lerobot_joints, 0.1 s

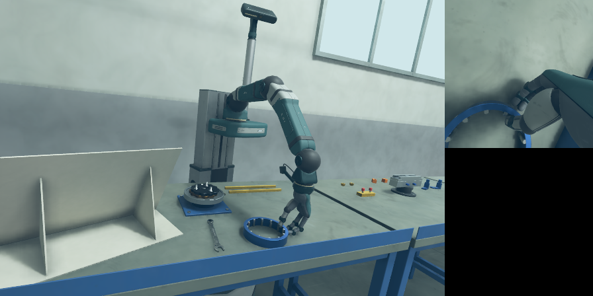R joints 19 74 63 44 -86, 606 -226 25, -24 -55 -80, 32 73 -60, 21, tips 15 29 125, 21 64 125, 4 65 125. Torso joints 828. Base. Camera 1010 -874 404, -75 63 -18, 63 77 10
{"j1.pos": 19.4, "j2.pos": 73.7, "j3.pos": 62.7, "j4.pos": 43.8, "j5.pos": -85.8, "grip.pos": 21, "thumb_x.pos": 14.9, "thumb_y.pos": 29.0, "thumb_z.pos": 124.7, "index_x.pos": 21.1, "index_y.pos": 64.3, "index_z.pos": 125.3, "middle_x.pos": 4.0, "middle_y.pos": 64.9, "middle_z.pos": 125.5, "t1.pos": 827.6, "forward.pos": 0.0, "left.pos": 0.0, "turn_left.pos": 0.0}

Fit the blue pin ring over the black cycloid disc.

{"j1.pos": 19.4, "j2.pos": 73.7, "j3.pos": 62.7, "j4.pos": 43.7, "j5.pos": -85.8, "grip.pos": 19, "thumb_x.pos": 14.9, "thumb_y.pos": 31.9, "thumb_z.pos": 124.7, "index_x.pos": 21.1, "index_y.pos": 61.9, "index_z.pos": 125.3, "middle_x.pos": 4.0, "middle_y.pos": 62.5, "middle_z.pos": 125.5, "t1.pos": 827.5, "forward.pos": -0.1, "left.pos": 0.0, "turn_left.pos": 0.0}
